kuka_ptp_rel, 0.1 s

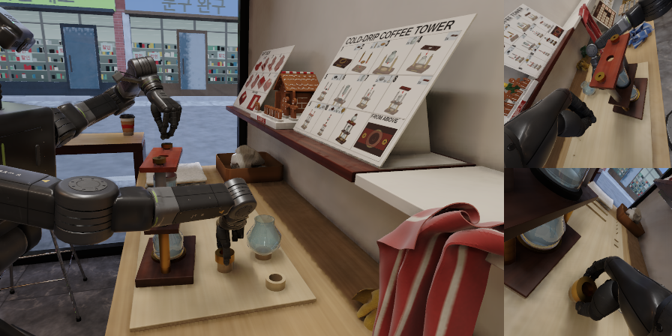R joints 85 7 -89 46 118 -68 -72, 571 27 818, 0 0 -100, -21 98 0, 44, tips 15 15 124, 24 75 125, 7 75 126, -10 41 57, -22 41 52. L joints 135 76 -95 126 106 -75 20, 368 244 1093, 0 0 -100, -82 57 0, 0, tips 15 -51 121, 22 -48 124, 5 -49 124, -10 -43 57, -21 -41 52. Torso joints 236. Base. Camera 642 -770 1281, 0 96 -27, 100 1 2

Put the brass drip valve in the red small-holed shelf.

R: PTP_REL {A1 1.06, A2 0.40, A3 0.53, A4 0.96, A5 -0.09, A6 -0.80, A7 1.17}
R: GRIP(29.4)
